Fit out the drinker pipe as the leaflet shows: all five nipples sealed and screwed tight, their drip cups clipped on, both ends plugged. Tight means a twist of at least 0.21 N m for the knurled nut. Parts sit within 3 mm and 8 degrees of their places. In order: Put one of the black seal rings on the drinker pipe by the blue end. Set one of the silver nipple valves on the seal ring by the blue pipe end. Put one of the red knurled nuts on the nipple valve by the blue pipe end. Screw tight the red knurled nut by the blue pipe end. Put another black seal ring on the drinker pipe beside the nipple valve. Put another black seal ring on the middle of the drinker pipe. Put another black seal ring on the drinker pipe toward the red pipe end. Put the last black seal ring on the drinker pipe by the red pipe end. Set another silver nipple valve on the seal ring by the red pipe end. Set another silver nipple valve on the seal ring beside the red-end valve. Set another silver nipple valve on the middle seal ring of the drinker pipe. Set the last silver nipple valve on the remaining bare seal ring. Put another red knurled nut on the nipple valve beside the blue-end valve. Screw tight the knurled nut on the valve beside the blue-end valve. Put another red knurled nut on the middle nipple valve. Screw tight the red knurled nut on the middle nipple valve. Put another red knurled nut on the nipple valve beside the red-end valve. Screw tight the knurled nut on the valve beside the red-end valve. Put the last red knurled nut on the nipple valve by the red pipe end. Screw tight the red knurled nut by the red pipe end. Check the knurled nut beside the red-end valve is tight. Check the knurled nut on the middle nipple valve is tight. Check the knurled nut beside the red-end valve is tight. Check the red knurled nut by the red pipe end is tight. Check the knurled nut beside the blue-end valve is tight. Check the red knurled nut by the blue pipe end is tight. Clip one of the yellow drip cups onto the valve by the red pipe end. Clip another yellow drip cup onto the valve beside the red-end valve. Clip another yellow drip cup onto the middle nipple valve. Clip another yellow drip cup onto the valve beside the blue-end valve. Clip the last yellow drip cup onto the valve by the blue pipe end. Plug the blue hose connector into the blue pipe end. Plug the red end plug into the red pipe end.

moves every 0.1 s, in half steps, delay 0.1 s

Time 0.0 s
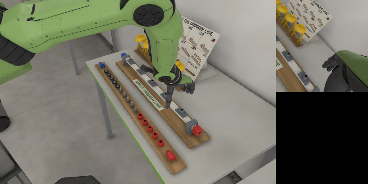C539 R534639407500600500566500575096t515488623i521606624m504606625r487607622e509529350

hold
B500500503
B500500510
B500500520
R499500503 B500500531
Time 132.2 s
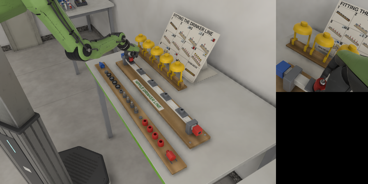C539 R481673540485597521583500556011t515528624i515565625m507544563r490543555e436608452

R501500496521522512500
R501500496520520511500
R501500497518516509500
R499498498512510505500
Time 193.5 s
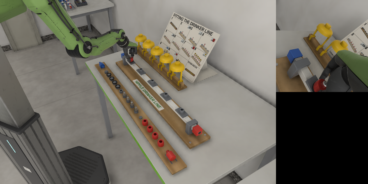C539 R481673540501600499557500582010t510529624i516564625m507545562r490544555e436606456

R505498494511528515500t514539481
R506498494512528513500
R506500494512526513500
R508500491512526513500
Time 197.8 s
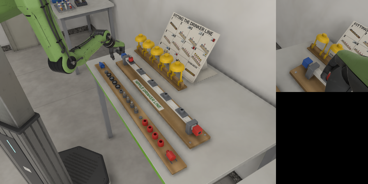C539 R460663531492598516563493577025t515519625i515574625m506543574r490540566e421612437

R442512480487470491500
R445526484487472491500
R456540486489476493500
R472552492490482495500
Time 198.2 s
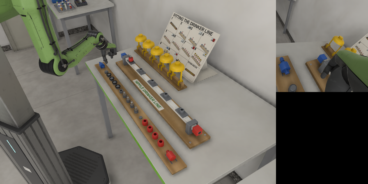C539 R449666527497600505545496589025t515519625i515574625m506543574r490540566e413612435

R487554498493490498500
R499546503496496499500
R501536502
R502520499
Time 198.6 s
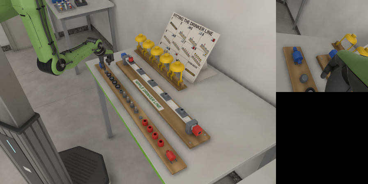C539 R446676526499600500537501593025t515519625i515574625m506543574r490540566e411612437

hold
hold
hold
hold
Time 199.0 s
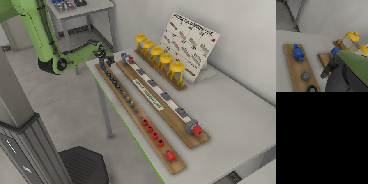C539 R446679526499600500537501593025t515519625i515574625m506543574r490540566e412612437

Rt500497500i500505501m500500504
Rt500487501i502515502m499504520
Rt500477500i505523501m499525542
Rt501474498i507523498m499549543
Rt501481498i505515497m501557527
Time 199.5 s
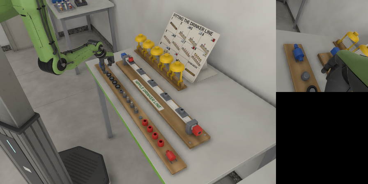C539 R446679526499600500537501593059t514502625i519595627m505556609r490540566e412612437

Ri504507498m501535507
Ri502503499m501518500
Rt500499500
hold
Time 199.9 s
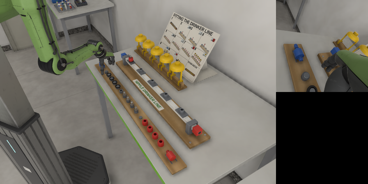C539 R446679526499600500537501593096t515488623i524606624m506604625r490540566e412612437

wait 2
R499510503t500508501i500488501m500491500
R499520503t500512501i500484501m500488500
R498526501t500512501i500486500m500488500
R500528500t500513500i500488500m500488500
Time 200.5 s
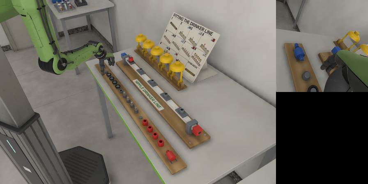C539 R446681526499600500537501593086t515495624i524594625m506598625r490540566e412612438

R500528500t500513500i500487500m500488500
R500526500t500512500i500488500m500488500
R500526500t500511500i500495500m501489500
R500524500t500504500i500497500m501495500
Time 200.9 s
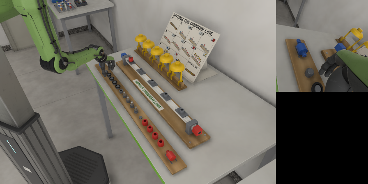C539 R446686526499600500537501593055t515511624i524578625m506583625r490540566e413612440

R500514500t500503500i500499500m500496500
Ri500498500
Rt501513498i499493499m500493498r500500498
R499500498t500503500i500498500m500498500r500500499
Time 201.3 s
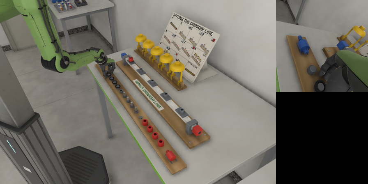C539 R446690526499600500537501593045t515516624i524576625m506576625r490540566e414612441

Rt500501500i500498500m500497500r500500501
Rt499501501i500497501m500497501r500500501
Rr500500501
Rt500504500i500495500m500496500
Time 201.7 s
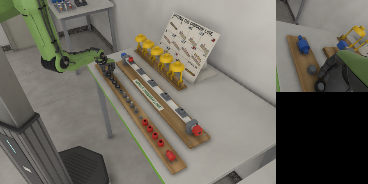C539 R446690526499600500537501593035t515521624i523571625m506572625r490540566e414612441

Rt500505500i500494500m500495500
Rt500505500i500494500
Rt500504500i500494500m500495500
Rt500501500i500498500m500499500
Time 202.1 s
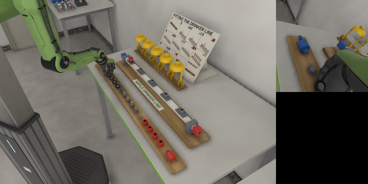C539 R446690526499600500537501593025t515526625i523565626m506567625r490540566e414612441

Rt500506498i500497499m500498499r500500499
Rt501511497i499496498m500496498r500500497
Rt501513497i499495498m500495498
Rt501511497r500500497
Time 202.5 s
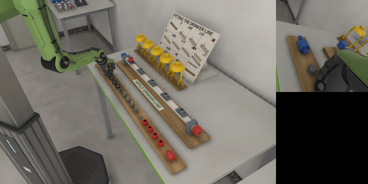C539 R446690526499600500537501593023t515527624i524563626m506566625r490540565e414612441

Rt501512497i499494498m500494498r500500497
Rr500500497
Rr500500497
hold
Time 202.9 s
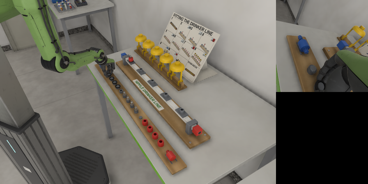C539 R446690526499600500537501593022t515528624i523563625m507566625r490540561e414612441

R500490500r500501497
R500480500
R500466500
R503454497m499494498r500501499
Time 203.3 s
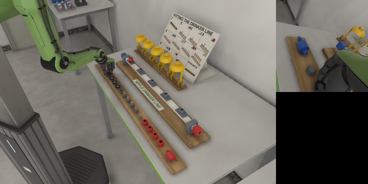C539 R446688526499600500537501593022t515528624i523563625m507566625r490541557e413612440

R517442493500504500500
R533436486500508500500
R547434483500514500500r500501499
R559436480500518500500
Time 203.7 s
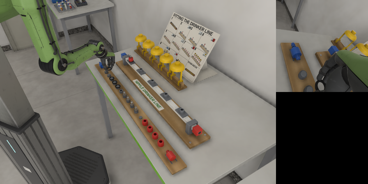C539 R449677524500600500540500592022t515528624i523563625m506566625r490542557e413612436

R571448478500522500500
R578462476500526500500
R587476477500528500500
R596488479500530500500
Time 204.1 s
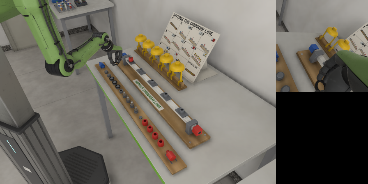C539 R462666520500600500553500585022t515528624i523563625m506566625r490543556e423612431

R600494480500530500500
R596496479500530500500
R590496479500530500500
R583498478499526498500
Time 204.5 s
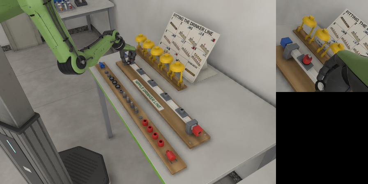C539 R481664516499600500570500571022t515528624i523563625m506566625r490543556e436609430

R566508484499520498500
R546520488500512500500
R525526492
R510524497
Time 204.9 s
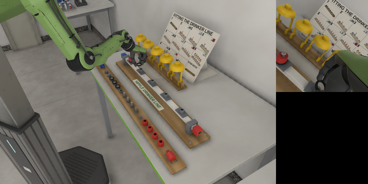C539 R495666512499600500580500560022t515528624i523563625m506566625r490543556e444607432

R499516498500498500500
R499506498
hold
hold
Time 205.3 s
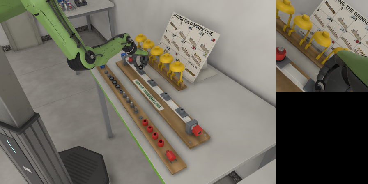C539 R496669512499600500580500560022t515528624i523563625m506566625r490543556e444607432

hold
R500502500
R500506500500498500500
R500508500
R500508500
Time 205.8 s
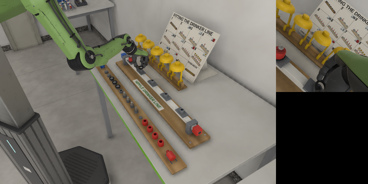C539 R496670512500600500579500561022t515528624i523563625m506566625r490543556e444607432

hold
hold
hold
R498504501500498500500
R498508501
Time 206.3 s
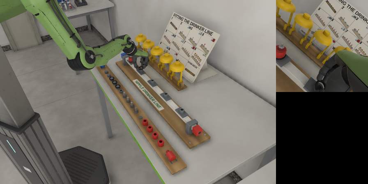C539 R496671512500600500579500561022t515528624i523563625m506566625r490543556e444607433

R498510501
R500510500
R499510503500498500500
R499510503
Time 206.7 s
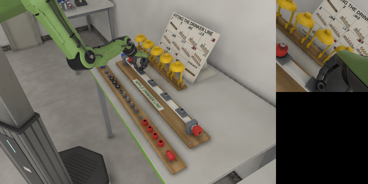C539 R496673512500600500579500562022t515528624i523563625m506566625r490543556e443607433

R498510501
R499510498t500511497i500496499m500493497
hold
hold
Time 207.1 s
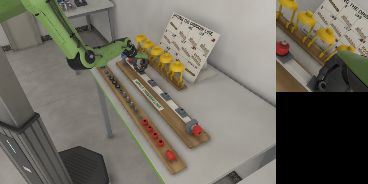C539 R496675512500600500578500563021t515528624i523562625m506566625r490543556e443607434

hold
Rt500506499i500498500m500497499
Rt500501500i500501500m500500501
Rt500499500i500502500m500502500
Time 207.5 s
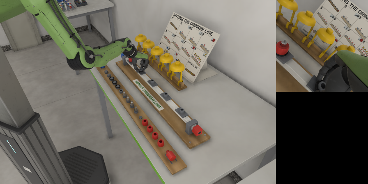C539 R496675512500600501578500562022t515527624i524562625m506566625r490543556e443607434

Rt500498500i500504500m500503500
Rt500496499i500505500m500504499
Rt500494500i500510501m500505500r500499502
Rt500496500i500512501r500498506
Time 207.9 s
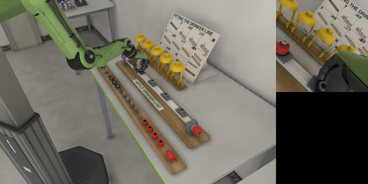C539 R496675512500600500578500563028t515524624i523564624m506570625r490543556e443607434

R500504500i500512501r500497507
Rt500499500i500503500r500499506
Rr500500504
Ri500498500r500500503
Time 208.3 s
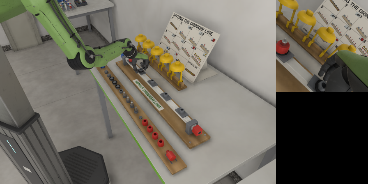C539 R496675512499600500578500562038t515521624i523575625m506573625r490540564e443607434

hold
hold
R500490500t500497500i500502500m500503500
R498476501500502500500
R497462499500504500500
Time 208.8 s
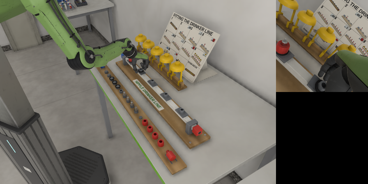C539 R496675512499600500578500562039t515520624i523574625m506574625r490540566e443607434

R492456500
R469464501500494500500
R442476503500486500500
R418490506498478501500
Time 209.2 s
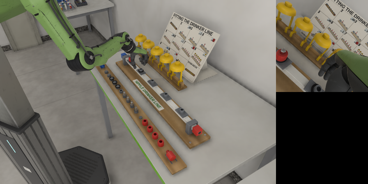C539 R493667512500600500578500562043t515518624i523576625m506576625r490540566e443607431

R408500507498472501500
R404506507500470500500
R404506507500472500500
R407506510500472500500
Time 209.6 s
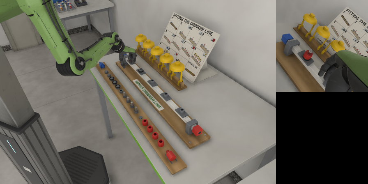C539 R476666513500600500566500575043t515518624i523576625m506576625r490540566e432610427

R410508513500474500500
R414516512500476500500
R424526511500478500500
R447542506500486500500
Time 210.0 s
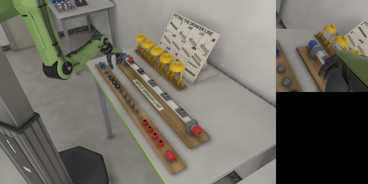C539 R458668515500600500551500586043t515518624i523576625m506576625r490540566e419612427

R473552502500494500500
R492548500500498500500
R499536503
R498520501
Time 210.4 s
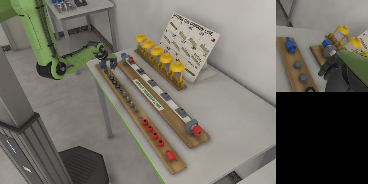C539 R451677516500600500544500590043t515518624i523576625m506576625r490540566e414612428

hold
hold
R500500500
R500502500
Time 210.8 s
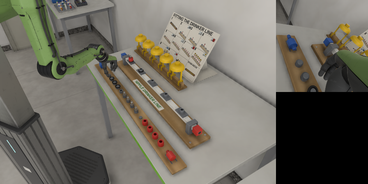C539 R451679516500600500544500590043t515518624i523576625m506576625r490540566e414612429

R500510500500500500500
R499518498
R497524499
R497526499
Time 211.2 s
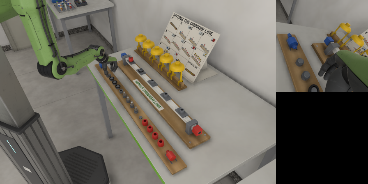C539 R451681516500600500544500590043t515518624i523576625m506576625r490540566e414612429

R500526500
R500526500
R500526500
R500524500
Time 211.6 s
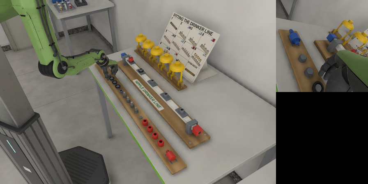C539 R451687515500600500544500590043t515518624i523576625m506576625r490540566e415612431

R500514500
hold
hold
R500500500t500505500i500497500m500496500
Ri500496500m500495500
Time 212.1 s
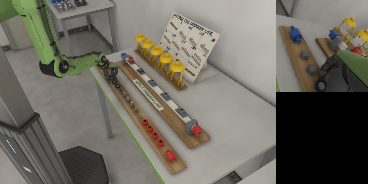C539 R451690515500600500544500590043t515518624i523576625m506576625r490540566e415612432

Rt500505500
Rt500504500i500496500m500495500
Rt500504500m500495500
Ri500497500m500495500
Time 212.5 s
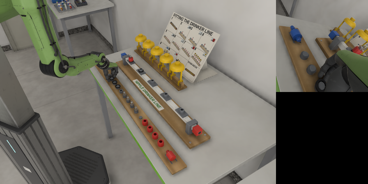C539 R451690515500600500544500590032t515523624i523571625m506570625r490540566e415612432

Rt500504500i500497500m500495500
Rt500504500i500497500m501500500
Rt500499500i500497501m500501500
Ri500497501
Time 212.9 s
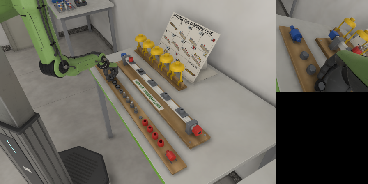C539 R451690515500600500544500590026t515526625i523567625m506566626r490540566e415612432

Ri500496500
Ri500494500
Ri500494500
Rt500503499i500499499m500498499
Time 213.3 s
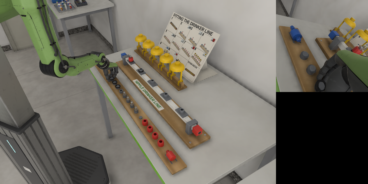C539 R451690515500600500544500590026t515525624i524563626m506567626r490540566e415612432

R499490498t501507499i499498499m500496499r500500498
R499480498t501506499m500497499r500500497
R500464500i500497499r500500497
R504454499500502500500t500506499i500496499m500497499r500500497
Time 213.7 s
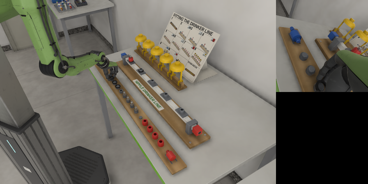C539 R451688515500600500544500590023t515527624i523562626m506566625r490540564e415612431

R519444492500506500500t500507499r500500497
R535438483500512500500t500508499i499496499m500496499r500500497
R550440472500518500500m500495499r500501497
R560444465500522500500
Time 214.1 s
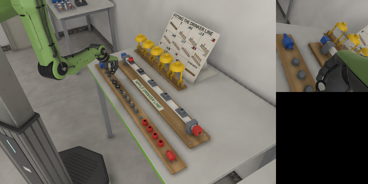C539 R455677514500600500548500588022t515527624i524561626m506566625r490540560e416612426

R569450460500524500500t500508498r500501498
R572456457500526500500r500501498
R577468457500530500500
R581482456498532501500m500495498r500501499
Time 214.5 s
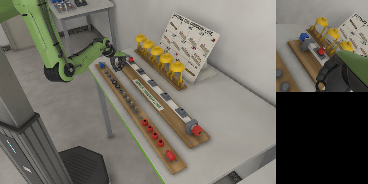C539 R468667506500600500562500578022t515527624i524561625m506566626r490542557e427610418

R584492453498532501500
R585494455499532498500
R585496457499534498500
R584496460499534498500
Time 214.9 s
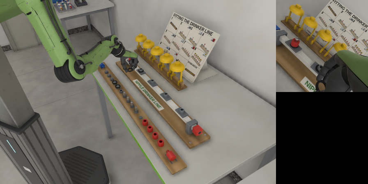C539 R484664497499600500578501562022t515527624i524561625m506566625r490543556e439605413

R581496463499534498500
R577496466499534498500
R570496468500534500500
R560500469500530500500
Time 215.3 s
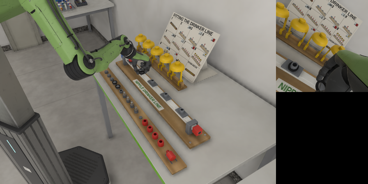C539 R500664489499600500591500542022t515527624i524561625m506566625r490543556e449601412

R549512475499520498500
R540524479499510498500
R524528489500502500500
R507524496500496500500
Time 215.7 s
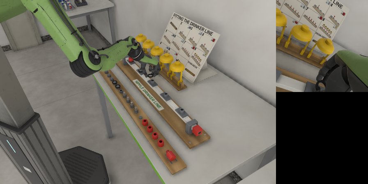C539 R510666484500600500596500527022t515527624i524561625m506566625r490543556e454599413

R500514500
hold
hold
hold
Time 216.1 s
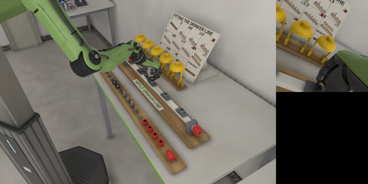C539 R511670483500600500596500529022t515527624i524561625m506566625r490543556e453600414

R503502501
R503506503500498500500
R501508504
R501510502500496500500
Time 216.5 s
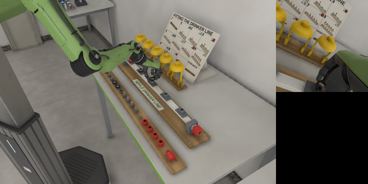C539 R512671484500600500595500530022t515527624i524561625m506566625r490543556e453600414

hold
hold
hold
R497504499
R497508499500498500500
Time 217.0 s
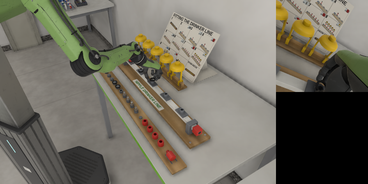C539 R512672484500600500595500531022t515527624i524561625m506566625r490543556e453600415

R498512501500496500500
R498510501
R498510501500498500500
R500510500500496500500
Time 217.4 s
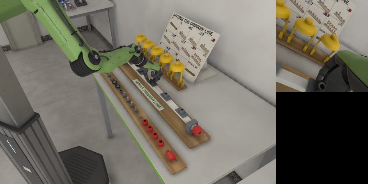C539 R511674484500600500594500533022t515527624i524561625m506566625r490543556e453601415

R500508500
hold
hold
Rt500504499i500499499m500498499
Rt500499500i500499500m500499500
